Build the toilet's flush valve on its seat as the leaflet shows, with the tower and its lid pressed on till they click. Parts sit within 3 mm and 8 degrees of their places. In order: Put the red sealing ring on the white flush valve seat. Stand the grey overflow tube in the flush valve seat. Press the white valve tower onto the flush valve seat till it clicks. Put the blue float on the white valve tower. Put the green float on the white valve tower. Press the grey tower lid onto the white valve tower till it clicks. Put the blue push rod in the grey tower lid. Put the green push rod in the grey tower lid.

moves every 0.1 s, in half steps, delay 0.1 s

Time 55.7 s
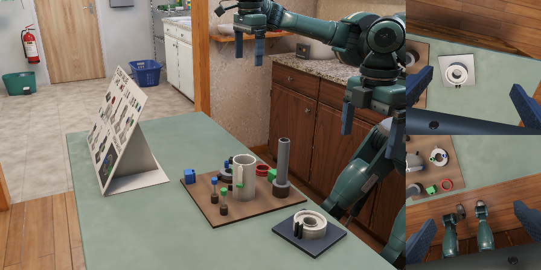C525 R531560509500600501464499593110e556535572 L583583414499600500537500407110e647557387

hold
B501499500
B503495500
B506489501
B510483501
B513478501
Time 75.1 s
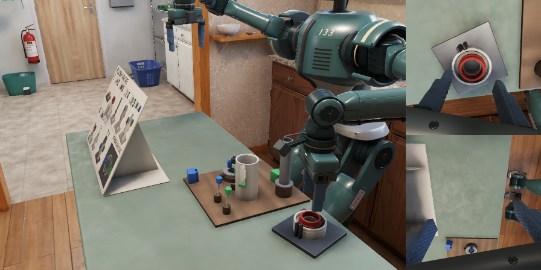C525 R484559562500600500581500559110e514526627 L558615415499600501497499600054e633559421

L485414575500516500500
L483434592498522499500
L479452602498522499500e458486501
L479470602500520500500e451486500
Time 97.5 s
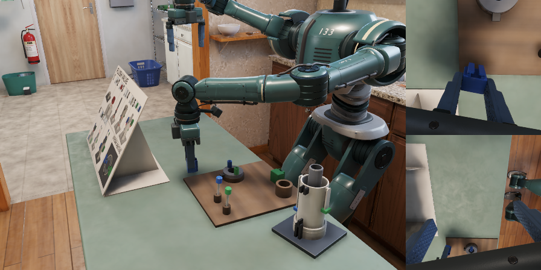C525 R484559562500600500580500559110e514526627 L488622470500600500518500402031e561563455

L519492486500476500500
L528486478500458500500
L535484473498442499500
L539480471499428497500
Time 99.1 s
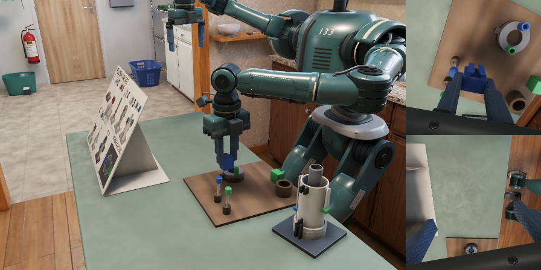C525 R484559562500600500580500559110e514526627 L514610451500600500581500559031e585560432

L526486479500416500500e531490483
L529488479500414500500
L529486479499414497500
L528486478499416497500
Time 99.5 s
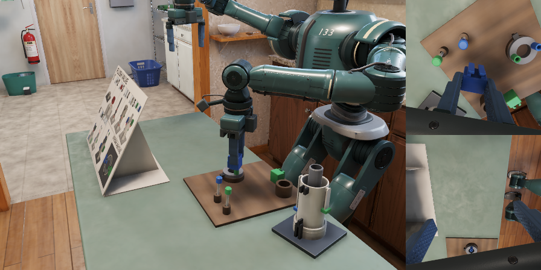C525 R484559562500600500581500559110e514526627 L520608447499600500532500595031e592558428

L528486478498416499500
L528486478500414500500
L529486479500414500500
L529486479498414499500
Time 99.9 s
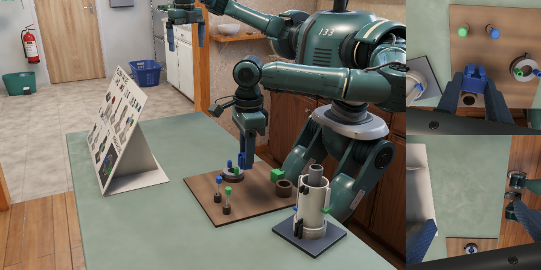C525 R484559562500600500580500559110e514526627 L526605442500600501472499596031e597557426

L529486479498416499500
L529486476498414499500
L533486474500414500500
L539482471500416500500e542490488
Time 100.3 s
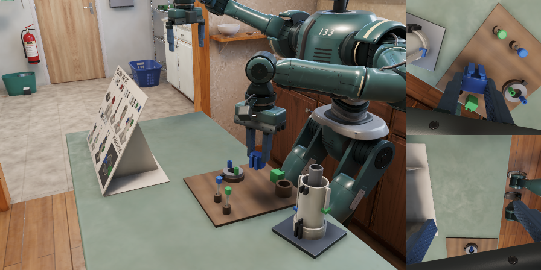C525 R484559562500600500580500559110e514526627 L532602438500600500422500562031e604557423

L548478465500416500500e553486490
L550478462499414497500
L547482464499414497500
L542484468498416499500
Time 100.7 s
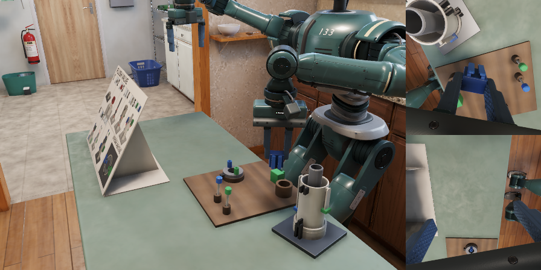C525 R484559562500600500581500559110e514526627 L542598431500600500400500505031e614555421

L539488471498420499500
L530494477500428500500
L521498483500438500500
L514504490500458500500
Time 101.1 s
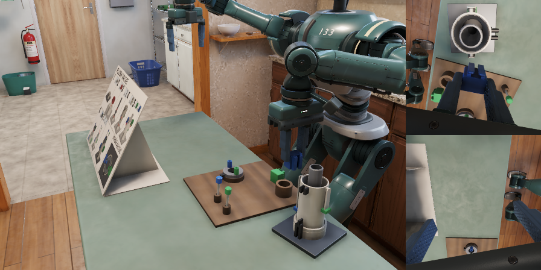C525 R484559562500600500581500559110e514526627 L549596425500600500412500452031e622554420

L509508494500476500500
L505506496500488500500
L501502498
hold
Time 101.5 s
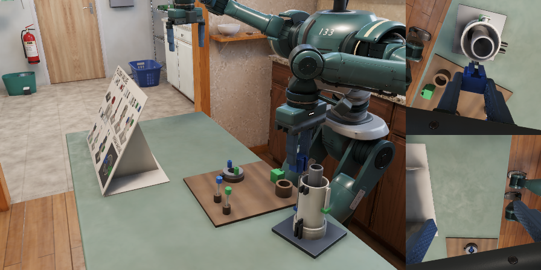C525 R484559562500600500581500559110e514526627 L551597424500600500421500438031e624555420

hold
L498506499500496500500
L497510498500492500500
L498516499
L500516500
